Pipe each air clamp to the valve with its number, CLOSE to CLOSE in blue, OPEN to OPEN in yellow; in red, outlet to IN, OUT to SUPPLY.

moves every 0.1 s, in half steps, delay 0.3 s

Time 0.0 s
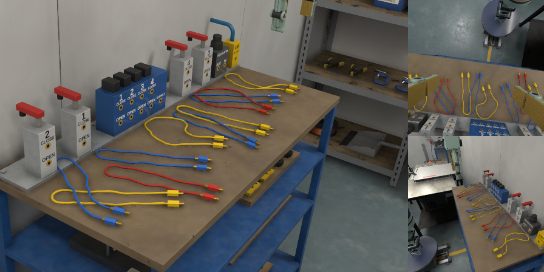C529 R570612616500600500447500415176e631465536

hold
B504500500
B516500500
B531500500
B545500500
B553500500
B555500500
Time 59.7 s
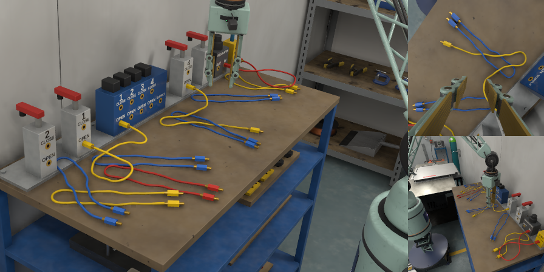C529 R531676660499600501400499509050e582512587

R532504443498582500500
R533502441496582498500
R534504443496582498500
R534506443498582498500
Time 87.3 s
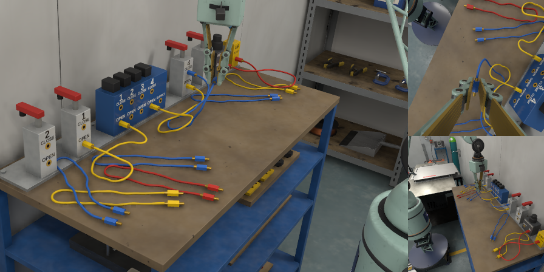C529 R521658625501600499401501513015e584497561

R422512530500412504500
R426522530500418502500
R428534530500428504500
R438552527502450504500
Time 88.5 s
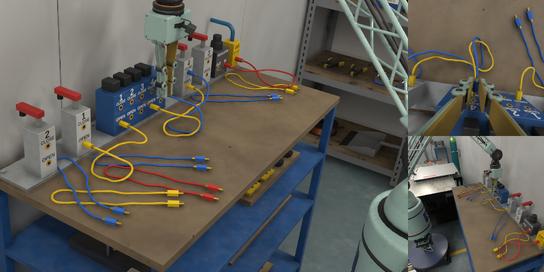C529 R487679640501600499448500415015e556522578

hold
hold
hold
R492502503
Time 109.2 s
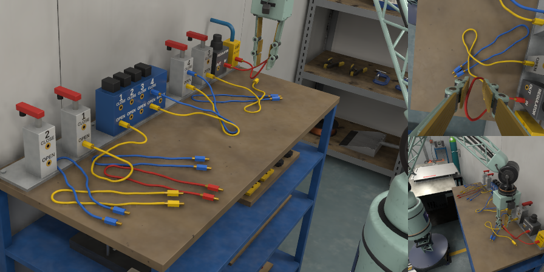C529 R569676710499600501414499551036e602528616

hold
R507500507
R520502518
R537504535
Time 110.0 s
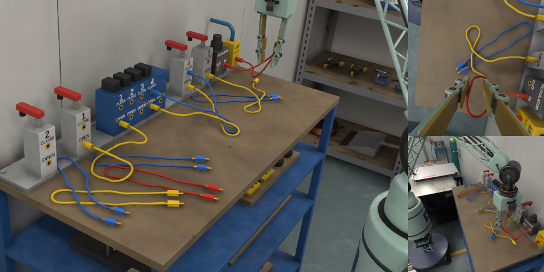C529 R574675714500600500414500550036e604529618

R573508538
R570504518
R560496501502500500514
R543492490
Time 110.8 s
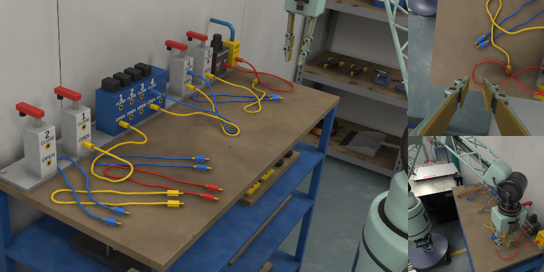C529 R600676727499600499414499551040e618534626

hold
hold
R488502499500498500479
R472504496
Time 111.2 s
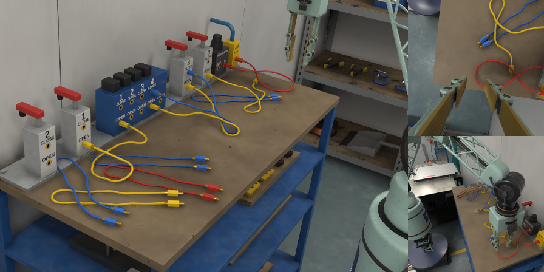C529 R601676727500600500414500551050e619533625

R443506495500496500500
R421510494500494500500
R397514492500490500500
R389520491500490500500
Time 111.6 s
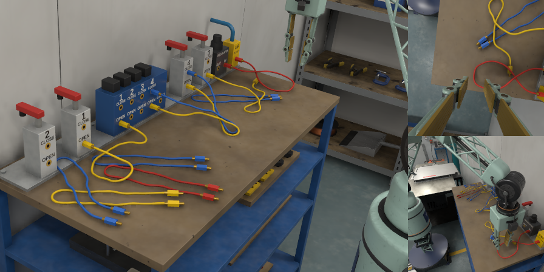C529 R598676726499600500413500550037e617534625

R397528492500490500500
R413538493500492500500
R437546495502494502500
R458546497502496502500
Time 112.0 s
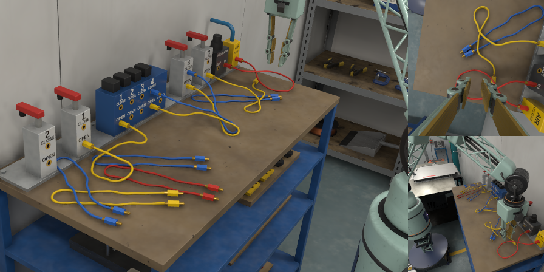C529 R579679724500600499410500545029e606537625

R478534498
R488524499500498504500
R498508498
R500502500
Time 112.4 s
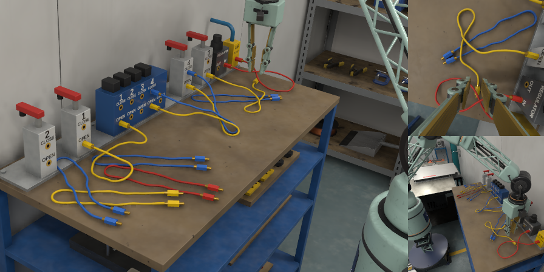C529 R565687723501600500408501540029e597543627

hold
hold
hold
hold
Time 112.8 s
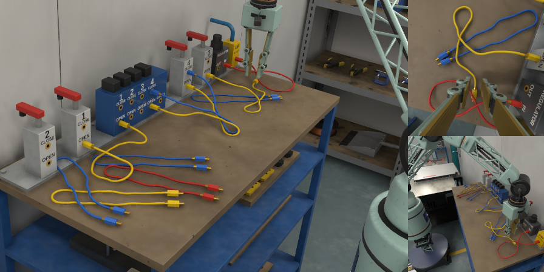C529 R563691723500600500408500539029e596544628

R500510500500500500496
R500520500500498500500
R500530500
R502534502
R504532506
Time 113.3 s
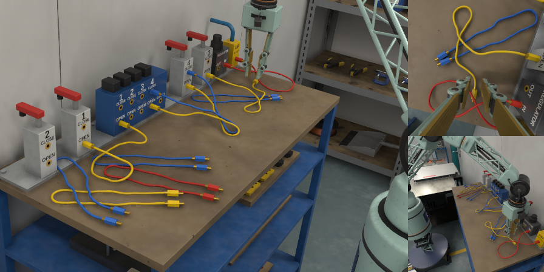C529 R563692723500600500408500539029e596544628

R505524512
R507512517
R510506521
R510506523
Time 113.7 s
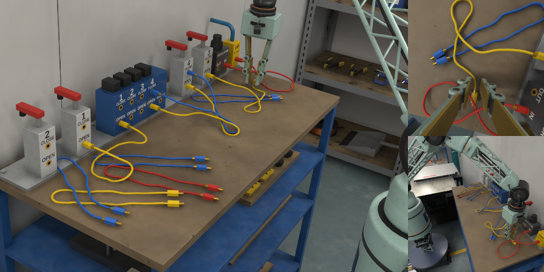C529 R564699723500600499408500539025e596548631

R508508519
R508508519
R507508515
R505504514
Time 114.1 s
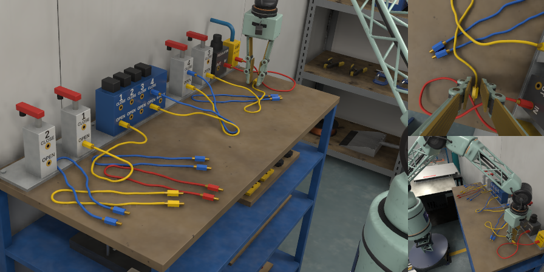C529 R565700728500600499408500539025e597552634

R503502510
hold
hold
hold
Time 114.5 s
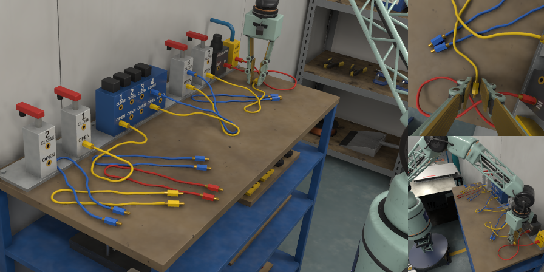C529 R566701731500600499408500539025e597555636

hold
R502500500500498500475
R502500498
R500500498500500500500
hold
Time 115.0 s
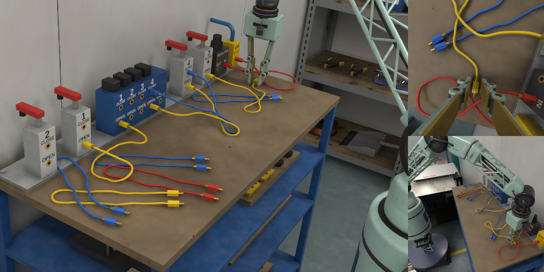C529 R567701731500600500408500539025e597555636

hold
hold
hold
hold
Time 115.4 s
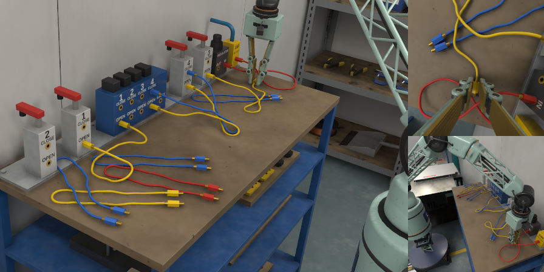C529 R567701731500600500408500538015e598554636

R500500496
R497500490
R492498481
R488496475
R485488469
R483476469500498500500
R481456467498492500500
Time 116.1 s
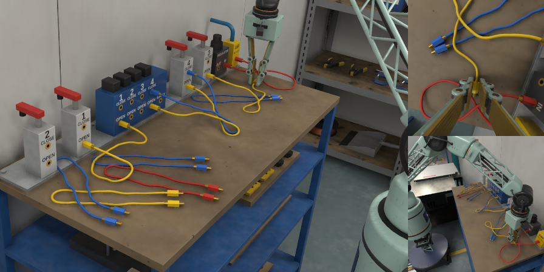C529 R566701729499600500408499538015e597553635

R477438466498486498500
R471418458498480498500
R462406453498474500500
R455402445498470500500
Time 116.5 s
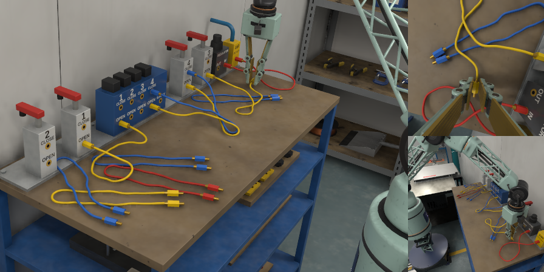C529 R563697723499600501407499536015e596546629

R449410438496468498500
R442432428496466498500
R433454421496464498500
R427478410496464500500
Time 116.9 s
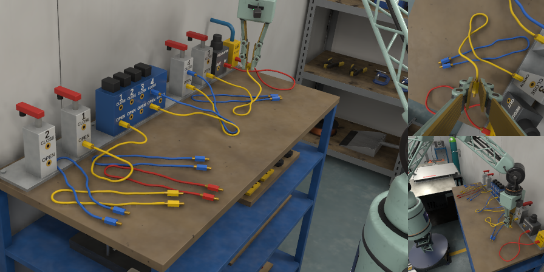C529 R556678713499600502402499519015e594533617

R420492404496462500500
R420502402496462500500
R420502400496462500500
R420502400496462500500
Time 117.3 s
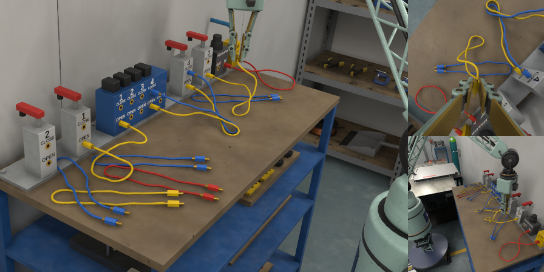C529 R542667696500600501400500493015e588522605

R418502400496462500500
R420504400496460500500
R418504400496460502500
R420502400496462502500
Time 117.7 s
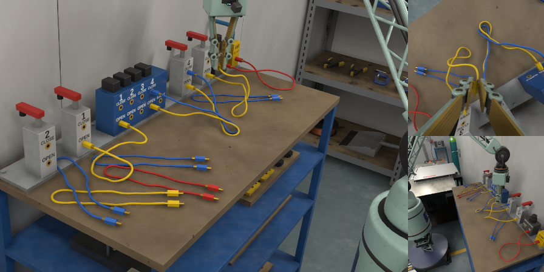C529 R526668675501600502406501466015e580517593

R420502402496462502500
R420502400496462502500
R420504404496462500500
R427514414496466500500
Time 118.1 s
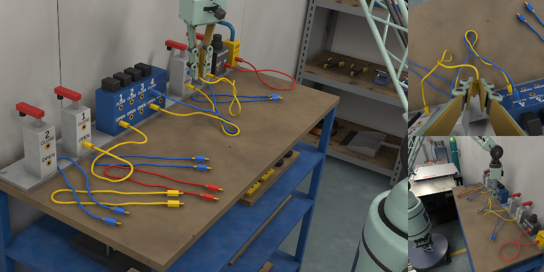C529 R509668654501600501420501440015e571514582

R434526429496472502500
R446544454496480502500
R458558479498488502500
R468572499
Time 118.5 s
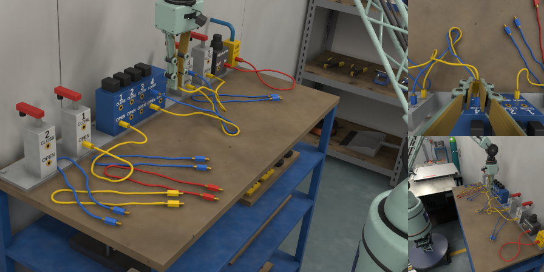C529 R493670634501600501439502421015e562513571

R477574510
R483562513
R487546511
R493526507
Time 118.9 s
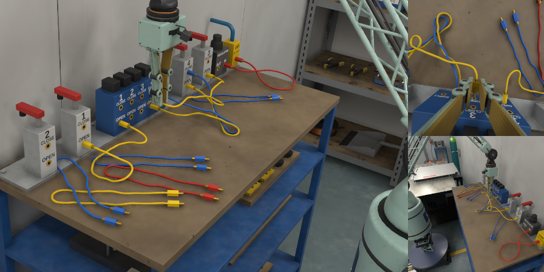C529 R484681627502600500448501415015e553520572

R496514504
R500504502500500502500
hold
R500500500
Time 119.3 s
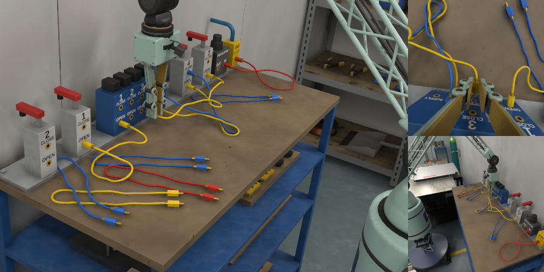C529 R480691629501600500448500415015e548526576

hold
hold
hold
hold
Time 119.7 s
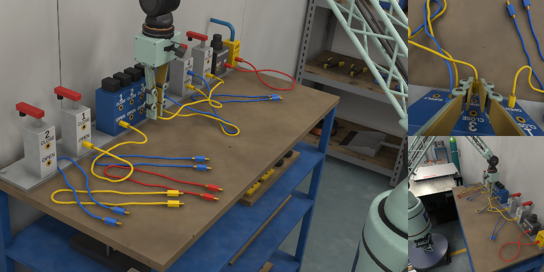C529 R480692630500600500448500415015e548526576

hold
R494500502
R488500505
R487500507
R487500507
R487500509
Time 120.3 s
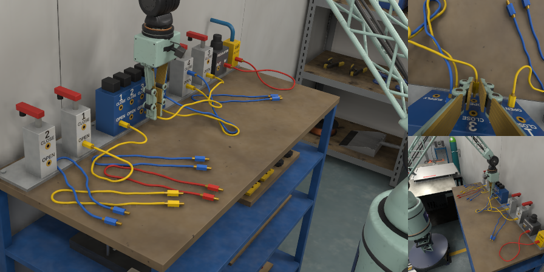C529 R480692630500600500448500415015e547527576

R487500509
R491500507
R492500505
hold
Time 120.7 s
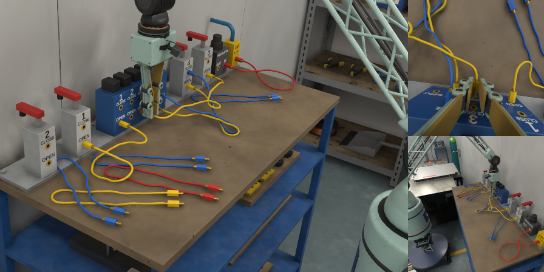C529 R477692631501600499448500415015e546529577

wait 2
R491500507
R485500509
R481500512
R479500514
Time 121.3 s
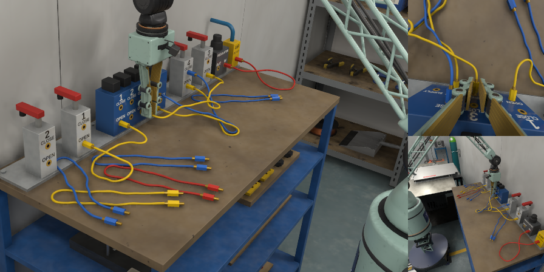C529 R476692632501600500448500415015e545529577

R483500511
hold
hold
R494500504
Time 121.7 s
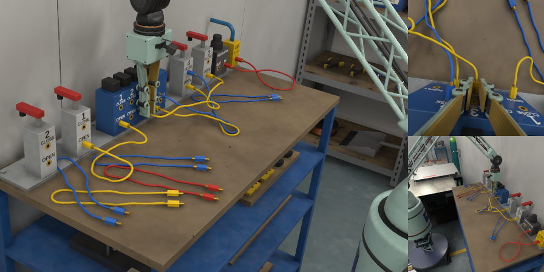C529 R475692633502600499448500415015e544531578

R502500498
R504500498
hold
hold
R502498498500500500510
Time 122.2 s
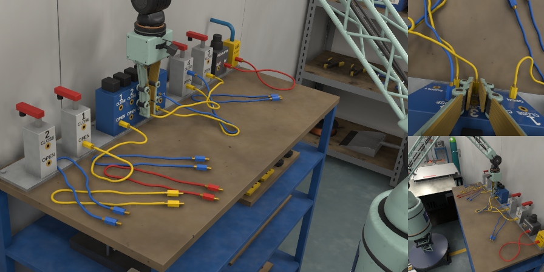C529 R475692632500600500448500415015e545530578

R502500498500500500509
hold
hold
hold
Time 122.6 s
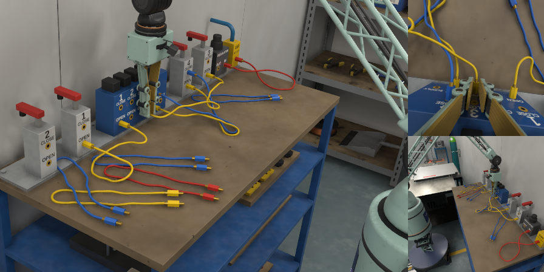C529 R475692632500600500448500415015e545530578

hold
R502496500
R502488500
R508472495
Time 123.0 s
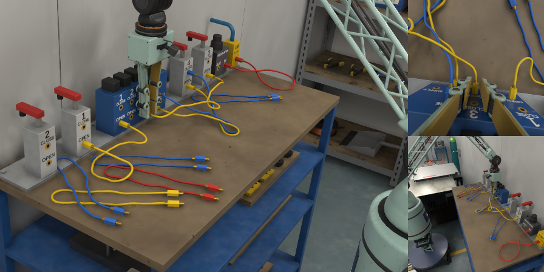C529 R476692632500600500448500415025e545530578

R515452489500502500500
R531432483500506500500
R545418482500512500500
R560422493500520500500
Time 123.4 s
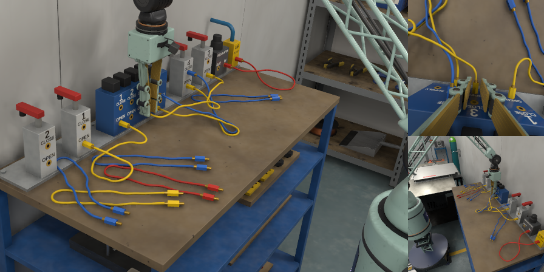C529 R476690632500600500448500415025e546528577

R573440510498534498500
R585466535496548498525
R595490559496562498500
R600506574498570496500
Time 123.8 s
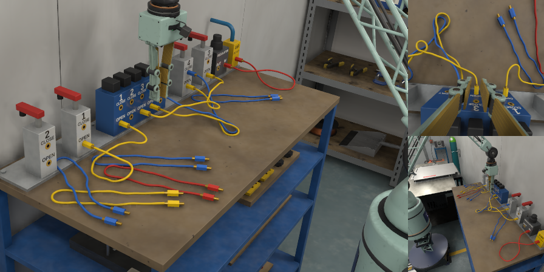C529 R485674629499600501441500419025e557516570

R601512582498574496500
R601512582500574496500
R605512582502574498500
R603512582502574498500
